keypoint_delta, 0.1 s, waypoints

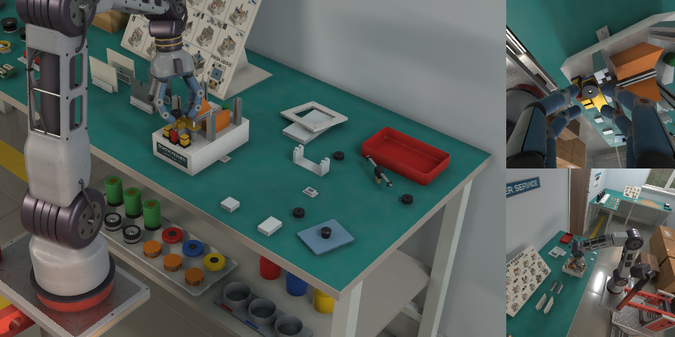R -147 981 1533, 11 97 -24, 90 0 43, 32, tips 18 -24 146, 18 24 146, -18 23 146, -18 -24 146. Base. Camera 1100, 1 59 80, 100 -2 0

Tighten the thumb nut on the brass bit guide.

R498500498510500495508500516t500499500i500500500m500500500r500500500 B500500500
